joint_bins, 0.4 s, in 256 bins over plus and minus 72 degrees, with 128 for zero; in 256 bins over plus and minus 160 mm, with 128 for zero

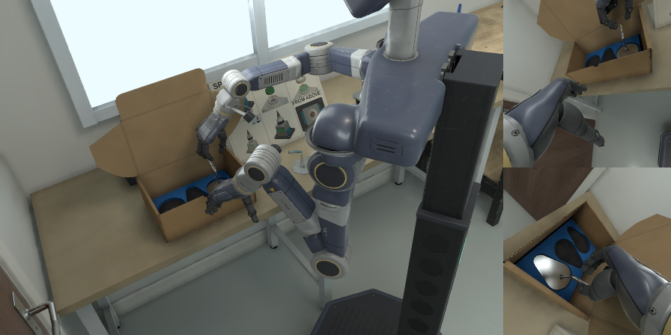R joints 18 79 -84 75 73 -59 -11, 566 20 989, 13 -15 -98, 42 90 -8, 24, tips 15 27 124, 24 66 125, 6 67 125, -10 40 66, -22 39 59. L joints 6 6 4 139 6 -109 -6, 360 224 997, 0 0 -100, -100 0 0, 96, tips 15 12 123, 21 -106 124, 4 -106 125, -13 -107 122, -28 -104 102. Torso joints 627. Base. Camera -180 876 1807, 46 -64 -62, -85 -51 -11

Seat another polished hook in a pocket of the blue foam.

141 141 133 155 120 103 181 67 128 128 128 128 128 128 128 128 128 128 128 128 128 128 128 128 128 128 128 128 128 128 255 128 128 128 128 128 128 128 128 128 128 128 128 128 128 128 128 128 128 128
